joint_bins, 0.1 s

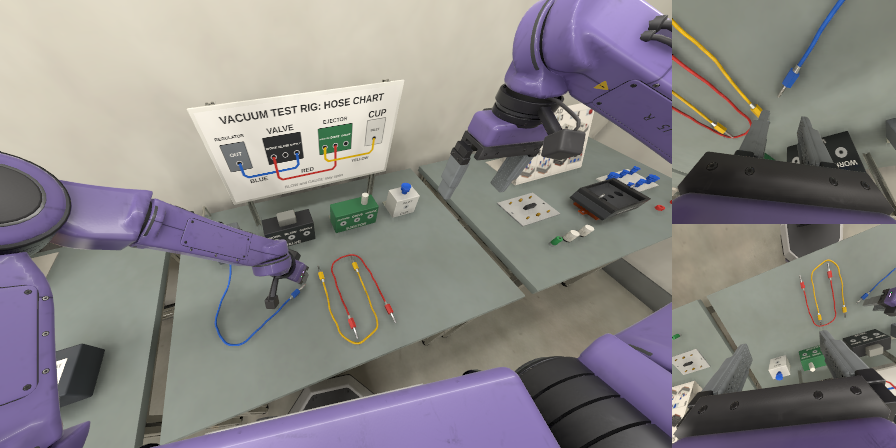R joints 154 67 60 112 -2 -141 99, 382 -305 434, 0 0 -100, 0 100 0, 94. L joints 125 10 35 116 77 31 -120, 450 45 87, 26 -16 -95, 54 84 0, 40. Torso joints 806. Base. Head -10 50. Camera 125 -14 697, 63 -11 -77, -18 -98 0

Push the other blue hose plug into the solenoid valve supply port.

128 128 128 128 128 128 128 255 128 130 124 131 126 121 118 109 128 128 128 128 128 128
